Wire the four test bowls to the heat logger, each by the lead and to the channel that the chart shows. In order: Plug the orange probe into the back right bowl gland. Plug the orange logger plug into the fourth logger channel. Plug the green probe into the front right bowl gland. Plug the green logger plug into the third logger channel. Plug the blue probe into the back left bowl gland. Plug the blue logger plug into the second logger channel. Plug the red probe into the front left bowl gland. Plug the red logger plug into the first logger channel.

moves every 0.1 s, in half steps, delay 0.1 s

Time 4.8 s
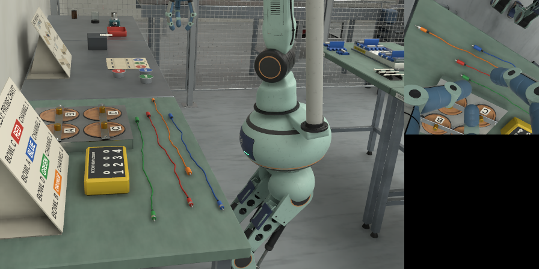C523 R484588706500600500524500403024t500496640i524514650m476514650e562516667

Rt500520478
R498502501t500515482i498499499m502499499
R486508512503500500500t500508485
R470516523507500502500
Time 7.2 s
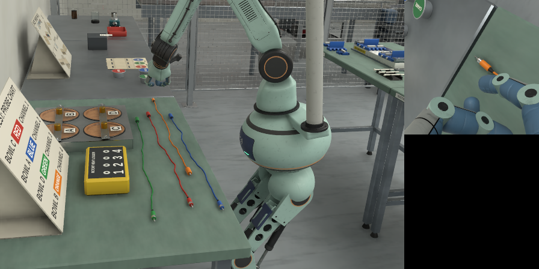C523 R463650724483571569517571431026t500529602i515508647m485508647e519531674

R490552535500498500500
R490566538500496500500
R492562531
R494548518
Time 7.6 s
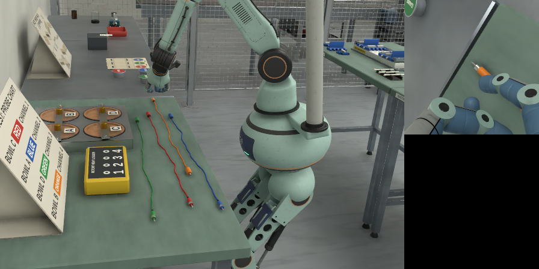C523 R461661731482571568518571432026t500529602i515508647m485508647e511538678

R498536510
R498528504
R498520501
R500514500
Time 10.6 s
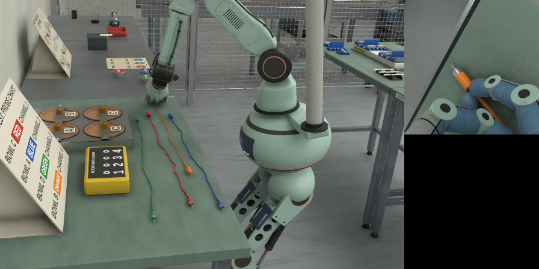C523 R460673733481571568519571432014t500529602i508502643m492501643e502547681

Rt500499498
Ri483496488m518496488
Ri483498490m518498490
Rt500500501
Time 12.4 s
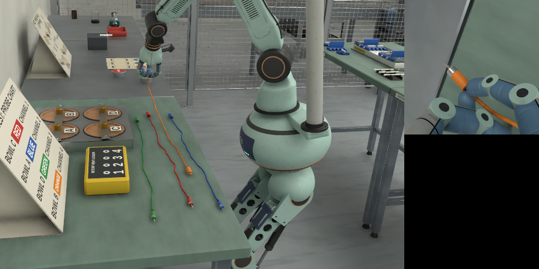C523 R453642723485590540506541409013t500528601i508499642m493498641e526528678

R431454444461510504500
R426468442461510504500
R425478443463512503500
R424486442463512503500
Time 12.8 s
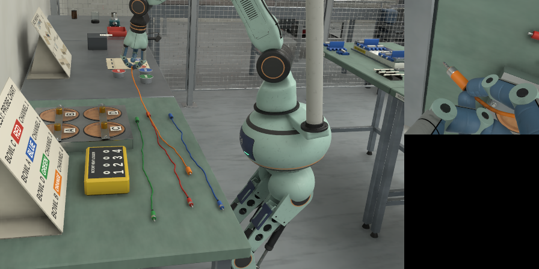C523 R439631711485598516497515401013t500528601i508499642m493498641e523529679

R425492440461510504500
R424498439461510504500
R422500440461512504500
R422502440461512504500
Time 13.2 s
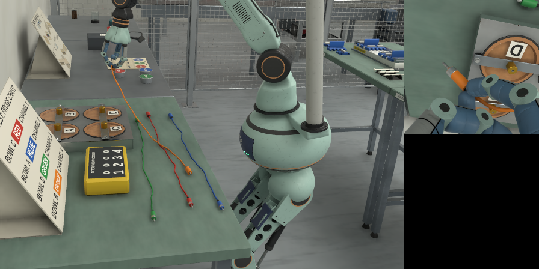C523 R422629697483598491488489401013t500528601i508499642m493498641e512537682

R425504440463512506500
R424504439463512506500
R424504439461512504500
R422506440461512504500
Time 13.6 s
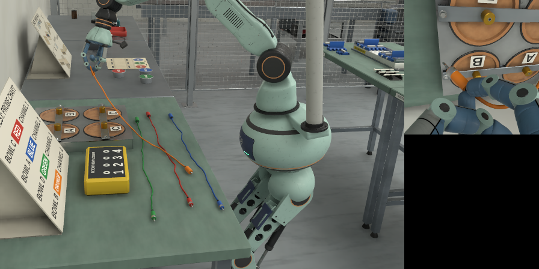C523 R408629686479593470481466408013t500528601i508499642m493498641e501548685

R424508442463512503500
R425514440461512504500
R431524444463510506500
R449542459470510505500
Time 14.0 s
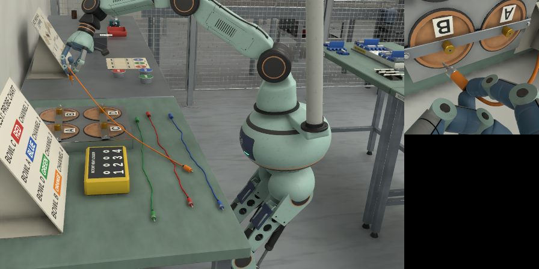C523 R389630670472579446474440425013t500528601i508499642m493498641e490564686

R469554476477508504500
R485550489486504502500
R495540497
R497522500
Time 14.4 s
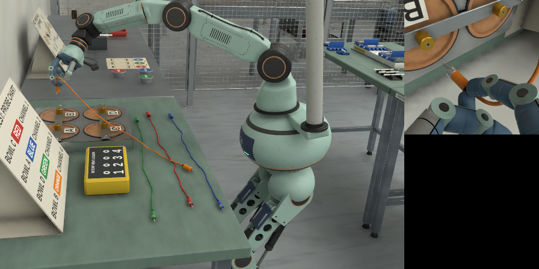C523 R381639663468569435472427437013t500528601i508499642m493498641e485576687

hold
hold
hold
R501504502
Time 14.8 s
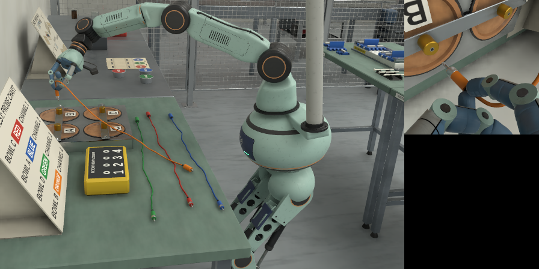C523 R381641663468568435472427438013t500528601i508499642m493498641e484577688

R503508503496500501500
R503510503494502502500
R503510503494502502500
R503510503494500502500
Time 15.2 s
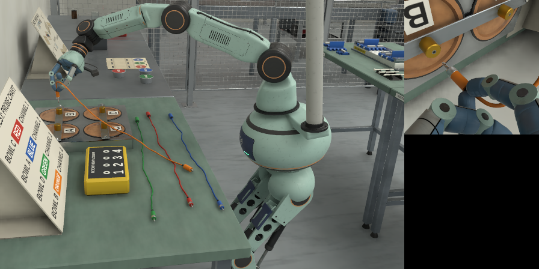C523 R381643664467566433472425440013t500528601i508499642m493498641e484577688

R501510504493500501500
R504512505493500501500
R504512505494500502500
R503512503494498502500
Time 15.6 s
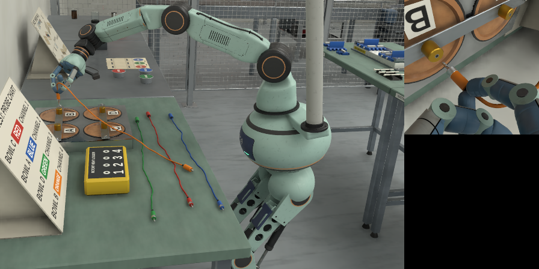C523 R381645664466563430473422443013t500528601i508499642m493498641e484578690

R501510502
R498508501
R500508500
R500508500
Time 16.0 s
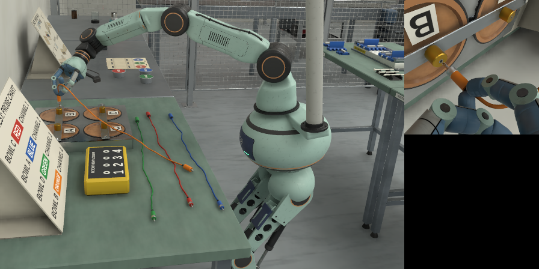C523 R382647665466561428474420445013t500528601i508499642m493498641e484580691

R500508500
R500508500
R500510500
R500500500
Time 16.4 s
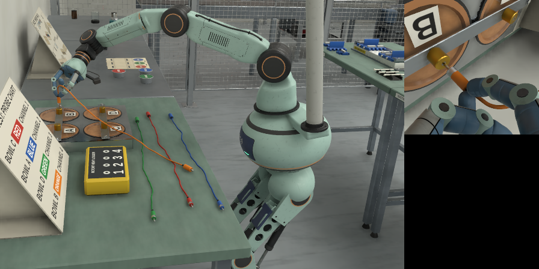C523 R382648665465561428474420445013t500528601i508499642m493499642e483581691

hold
hold
hold
hold
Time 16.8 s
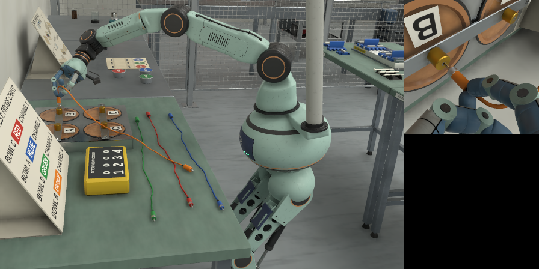C523 R382648665466561428474421445013t500528601i508499642m493499642e483581691

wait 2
R500498500
R500496500
R500494500
R499496498500500503500
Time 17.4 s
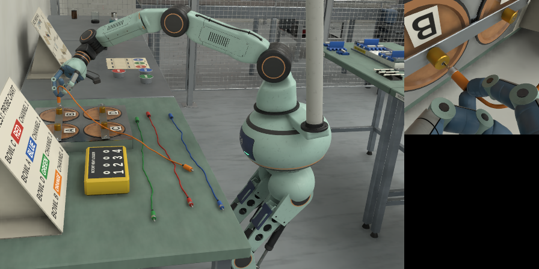C523 R382648665466561428474420445013t500528601i508499642m493499642e483581691

R499500498501500504500
R499504498
R499506498
R500510500
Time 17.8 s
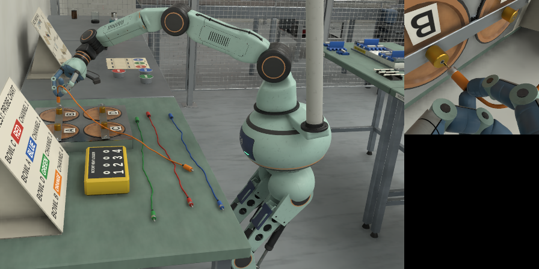C523 R382648665465560429475420445013t500528601i508499642m493499642e484580690

R500510500
R498510501
R498510501
R500498500
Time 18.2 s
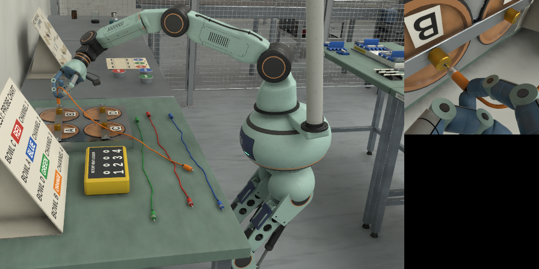C523 R381649665464560429476420445013t500528601i508500642m493499642e483581690

hold
hold
R500502500
hold
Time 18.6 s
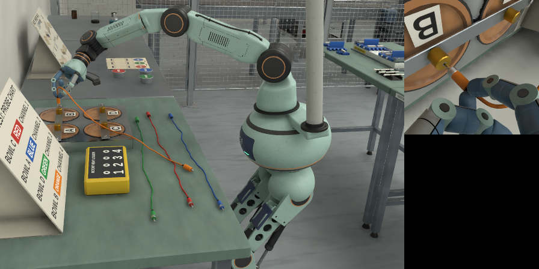C523 R382649665464560429476420445012t500528601i508500642m493499642e483580690

hold
R500504500
R500508503497500500500
R500510503496500501500
R500514503
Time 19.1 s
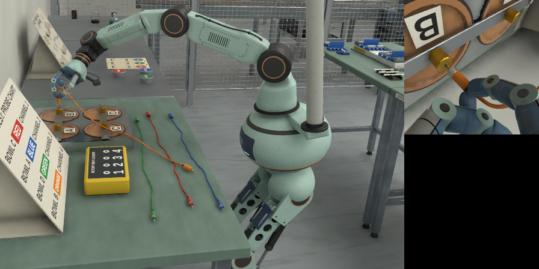C523 R382649665464559428476420446013t500528601i508500642m493499642e483581691

R501516502
R501514502
R500516500
R498518501
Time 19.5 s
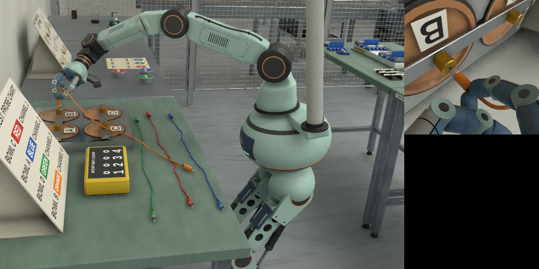C523 R382651665464558427476419447013t500528601i508502642m493501642e483582691

R500520500
R500522500
R499524498t500500499
R499520498
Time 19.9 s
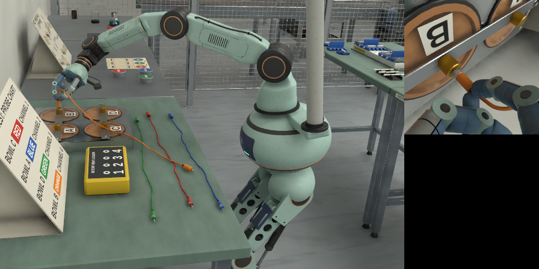C523 R382653666464558427476419447014t500528601i508504643m493503643e483583692

R500520497
R499514496t500500501i482491488m517491489
R498508494t500500502i482491488m517491489
R496504493m517492489
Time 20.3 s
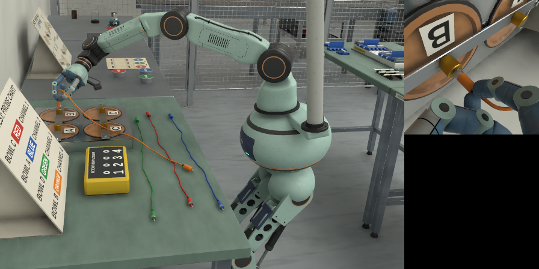C523 R382653666464558427476419447015t500528601i508505643m493504643e483583692

R498502494
R498500494
hold
hold
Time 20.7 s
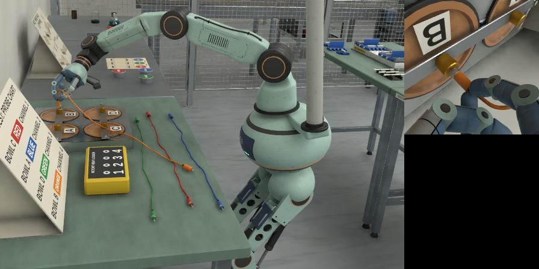C523 R382652665464559427476419446013t500528602i508501643m493501642e483583691

hold
Rt500500499i509505500m489506502
Ri508505499m491505500
Ri508505499m492505499
Rt500500501i510506502m490507502
Ri503504504m496504504
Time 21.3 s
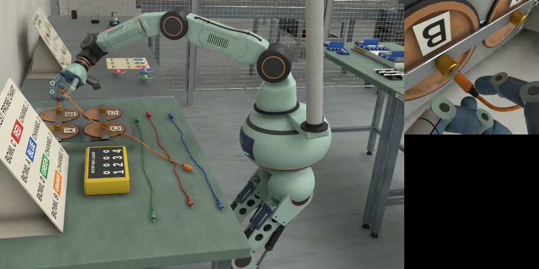C523 R381653665464559427476419446023t500528601i515505641m486505642e483583691

Ri499502504m500503504
Ri496500503
Rt500500498m503500501
hold
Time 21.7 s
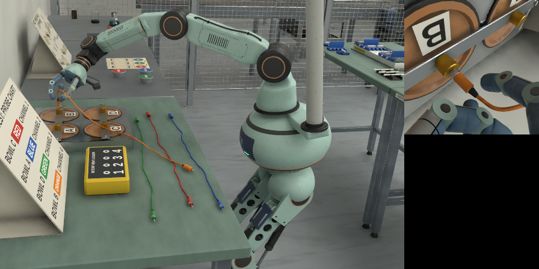C523 R381653665464559427476419446028t500528603i517509646m483509646e483583691

hold
R505482506500502497500
R512464514500504494500
R522444513503510485500t500500501m501500500
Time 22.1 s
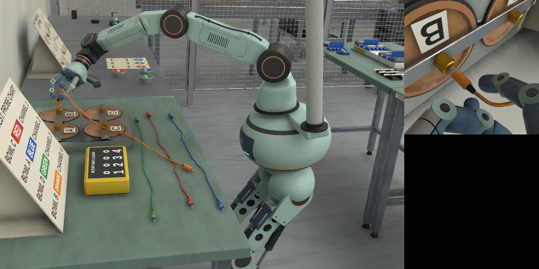C523 R382650666464559428474419447026t500528601i515508646m484509646e483582691

R529434507503518473500
R539430493505522469500t500500501
R546438479505522469500t500500501
R551450467505520469500
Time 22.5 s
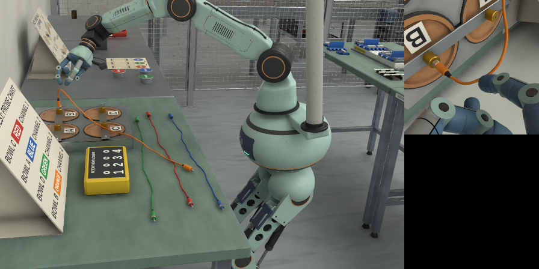C523 R388638667466566433456426449026t500528601i515508646m485509646e489566689

R556462460504520468500
R560474454505520466500
R563482451505520466500
R563486451505520469500
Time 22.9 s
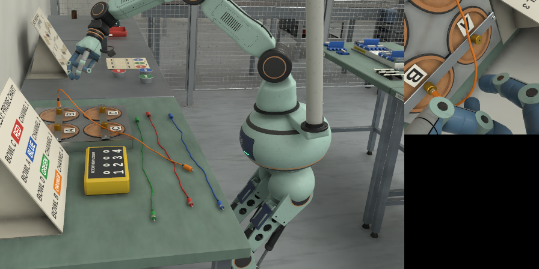C523 R402629658473577442430443457026t500528602i515508646m485509646e498551681

R565488452505522469500
R563492454504522468500
R563494451504520468500
R562496452504520468500
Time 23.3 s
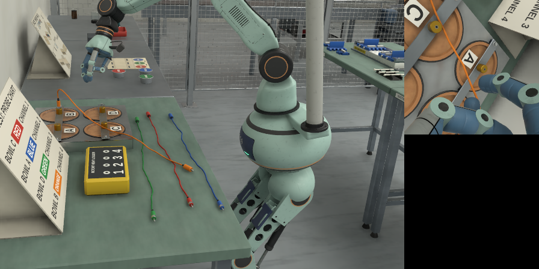C523 R416627647482584448413462469026t500528602i515508646m485509646e507541674

R565496452504520468500
R563496454504520468500
R562498452505520469500
R562500452505520469500
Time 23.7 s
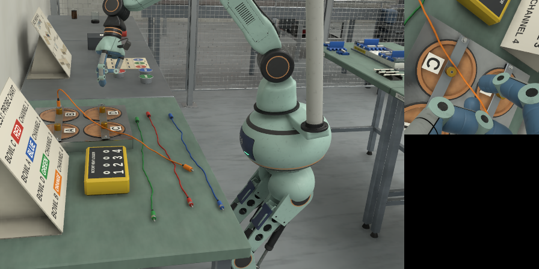C523 R430626637494588453403484483026t500528602i515508646m485509646e513536669

R565500452504522468500
R563502454504522468500
R563502454504520468500
R565504452504520468500
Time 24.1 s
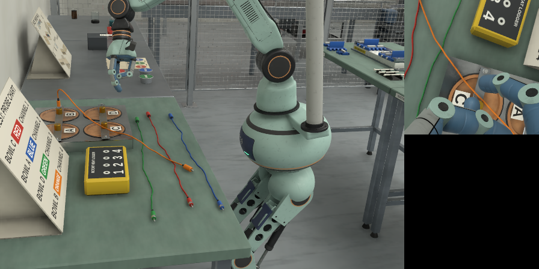C523 R444626627507590456400507499026t500528602i515508646m485509646e518533665

R563506451504522468500
R562508452504522468500
R562510455504520468500
R562514455505520469500
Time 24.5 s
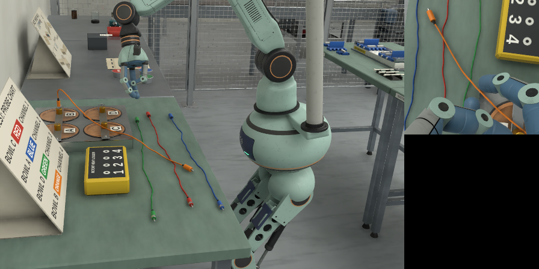C523 R459628616521588457406530516026t500528602i515508646m485509646e521531662

R560516454505520469500
R562522455502522469500
R559530458502522469500
R553540460504522468500
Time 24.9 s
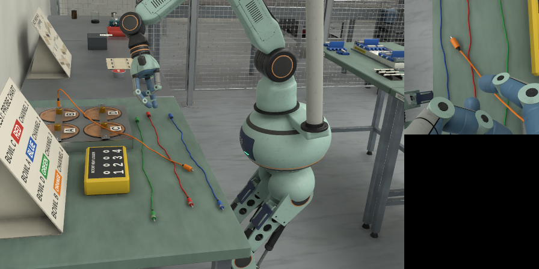C523 R473632607534583455419550531026t500528602i515508646m485509646e521531658

R547550465505520469500
R541560468504520470500
R535564473504522470500
R530560477502520475500
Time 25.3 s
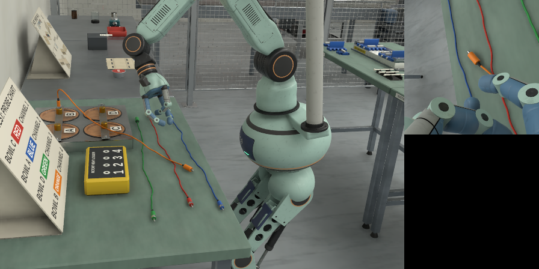C523 R483643599545576452438565545026t500528602i515508646m485509646e516536654

R526552481502514480500
R518544484501508489500
R514536488
R508520493
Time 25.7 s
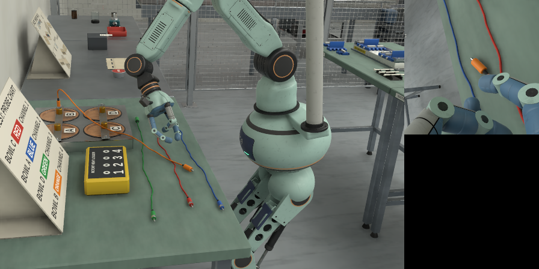C523 R488654595549570449452571551026t500528602i515508646m485509646e510542650

hold
hold
hold
R509510495
R519522489
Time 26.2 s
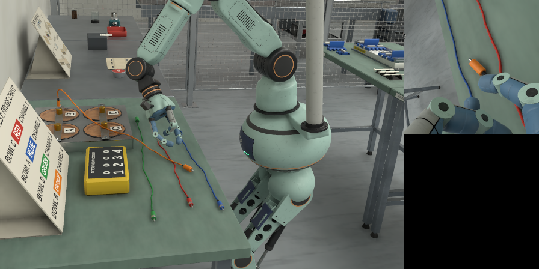C523 R489656594549571449451571551026t500528602i515508646m485509646e509543649

R527536482500502500500
R528548481
R521548485
R513538491
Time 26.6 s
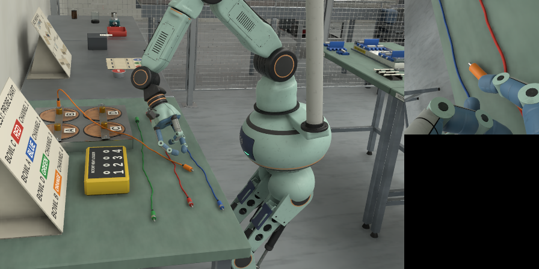C523 R494663591549570449452571551026t500528602i515508646m485509646e507546646

R507530496
R504522499
R507514505
R512506511
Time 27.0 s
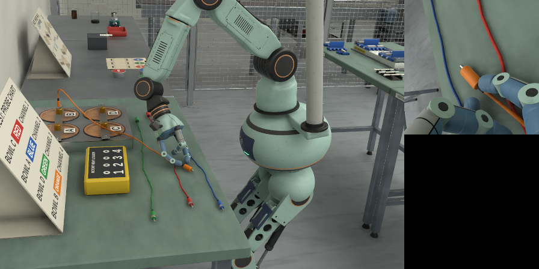C523 R496670590549570449452571551026t500528602i515508646m485509646e505550644

R515504514
R513504512
R505504506i499501501
R500504500
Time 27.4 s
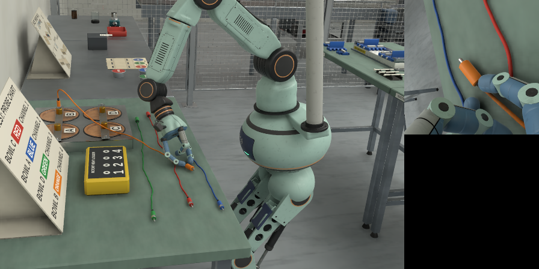C523 R499671592549571448452571551026t500528602i516508646m485509646e505549644

R499506498
R500508500
hold
Ri501504500m499503502
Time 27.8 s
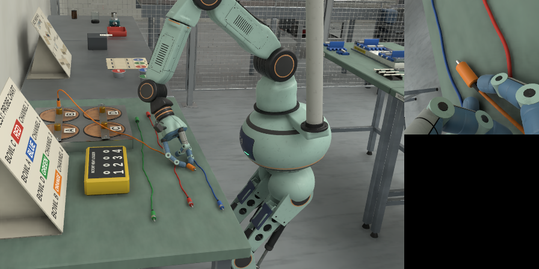C523 R499672593549571448452571551024t500528602i514507646m485507646e504550644

Ri501506500m499505502
Ri502509500m498507503
Ri502510501m497509503
Ri503511503m496510504
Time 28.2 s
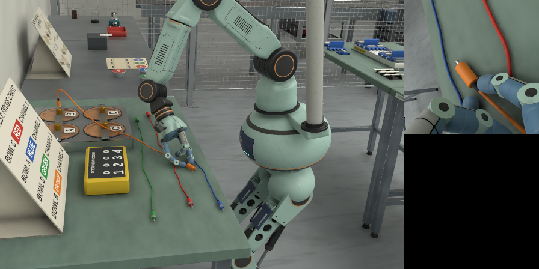C523 R499672593549571449452571551024t500528602i515507646m486507646e504550644

hold
Ri491494499m512494496
Ri483489489m518490489
Ri484490489m517491489
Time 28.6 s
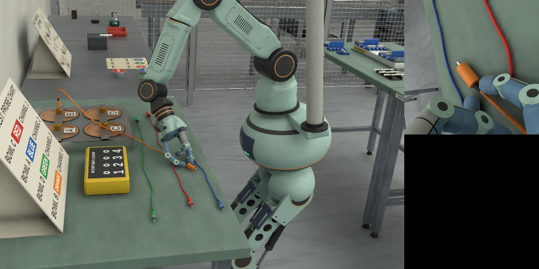C523 R499672593549570448452571551024t500528602i514509646m487507647e504550644

Ri488493490m512494491
R500500500i488497493m512498493
Ri488499494
Rt500500499
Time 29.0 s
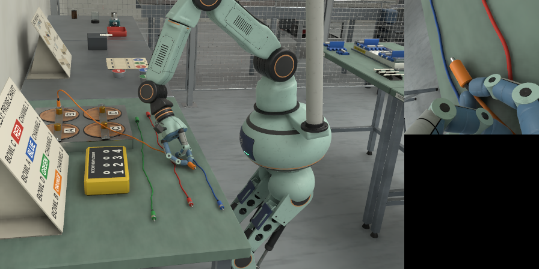C523 R499672593549571449452571551013t500528602i509500642m493499642e504550644

Rt500500498
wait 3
Rt500500501i490500496m509500497
Rt500500502i482496490m518496487
hold
hold
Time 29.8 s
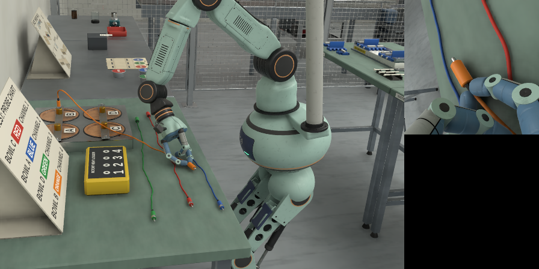C523 R499673593549571449452571551013t500528601i509501642m494500642e504550644

Ri483498490m517497488
Rt500500499i484498491
Rt500500498
hold
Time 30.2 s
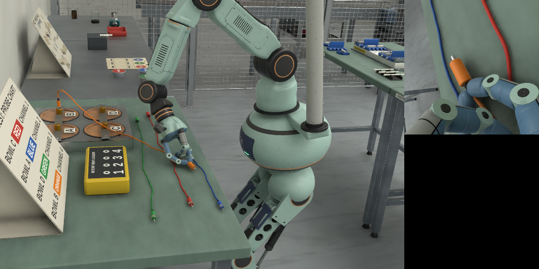C523 R499672593549571449452571551013t500528601i508499641m494498641e504550644

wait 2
Rt500500501i504503501m495503501
Rt500500502i510506501m490506501
Ri508505499m492505499
Ri510506500m490506501
